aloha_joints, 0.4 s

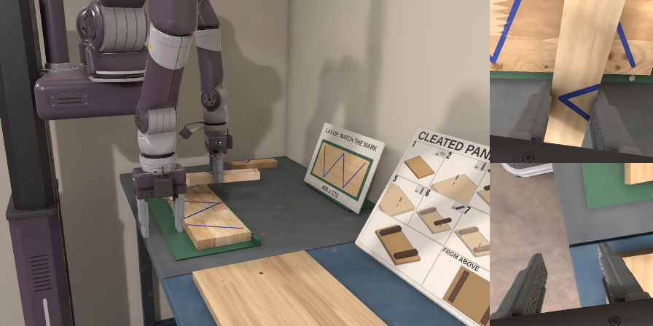R joints 76 40 49 119 0 -28 14, 100 -349 100, 0 1 -100, 100 0 0, 57. L joints -35 42 50 82 -6 5 32, 330 5 77, 1 1 -100, 16 99 1, 42. Torso joints 887. Base. Camera -55 -1182 477, 36 89 -28, 93 -37 0
[-0.604, 0.738, 0.869, 1.439, -0.111, 0.092, 0.554, 0.45, 1.334, 0.701, 0.851, 2.082, -0.004, -0.489, 0.236, 0.61, 0.887, 0.000, 0.000, 0.000]

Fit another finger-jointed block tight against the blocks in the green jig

[-0.892, 0.700, 0.890, 1.645, 0.032, -0.099, -0.082, 0.35, 1.333, 0.703, 0.848, 2.083, -0.005, -0.489, 0.238, 0.61, 0.887, 0.000, 0.000, 0.000]
